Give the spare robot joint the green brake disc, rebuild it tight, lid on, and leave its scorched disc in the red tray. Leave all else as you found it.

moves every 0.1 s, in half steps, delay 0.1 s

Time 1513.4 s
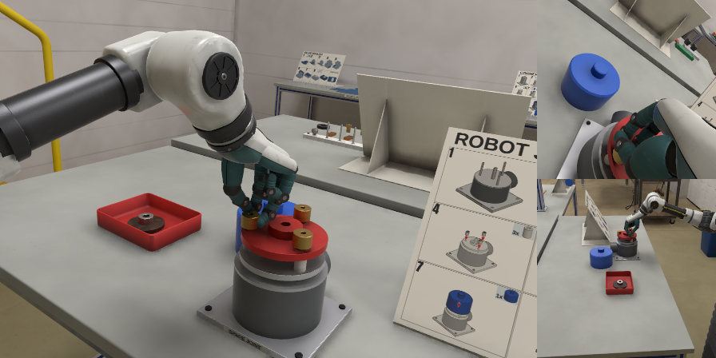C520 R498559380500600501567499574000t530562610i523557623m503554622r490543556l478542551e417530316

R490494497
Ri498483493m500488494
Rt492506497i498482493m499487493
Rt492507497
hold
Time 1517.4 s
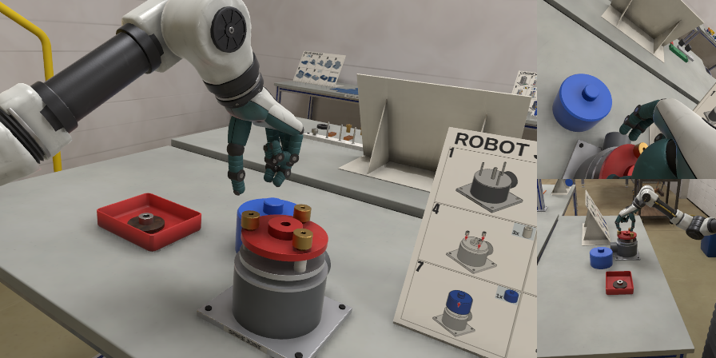C520 R499549392500600500571500570051t515514625i524580625m506580625r490540566l479539559e420534336

R512504579500510500500
R514504577500510500500
R516508577500510498500
R514514575500508498500
R512522575500506498500
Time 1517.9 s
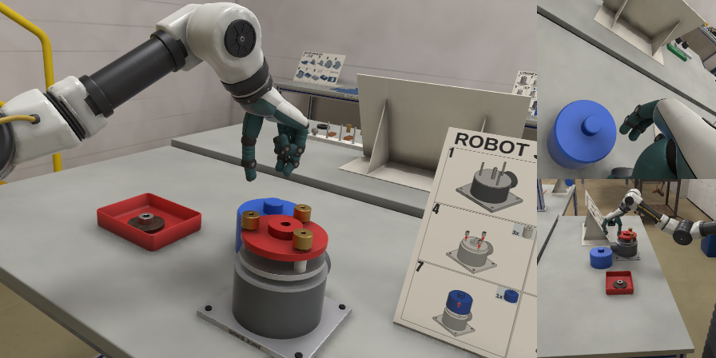C520 R504552412499600500577500564051t515514625i524580625m506580625r490540566l479539559e419534362

R511528571500506498500
R508536557500506498500
R504542542
R500544520
R497540506
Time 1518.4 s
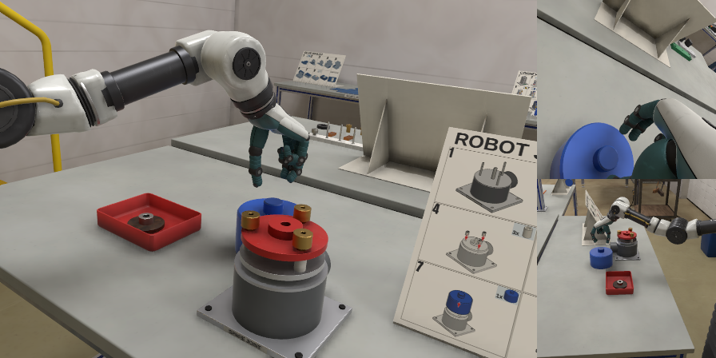C520 R506561427499600500579500561051t515514625i524580625m506580625r490540566l479539559e416527378

R496522498
R496508498
hold
hold
hold
hold
